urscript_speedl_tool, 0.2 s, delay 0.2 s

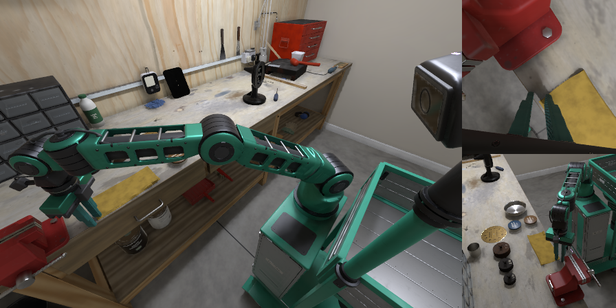R -450 540 287, -7 100 -1, -5 0 100, 22. Camera 556, 0 67 75, 100 0 0

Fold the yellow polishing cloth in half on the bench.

speedl(in_tool([-0.077, 0.099, -0.083, -0.02, -0.03, 0.31]), a=5)
rq_move(211)
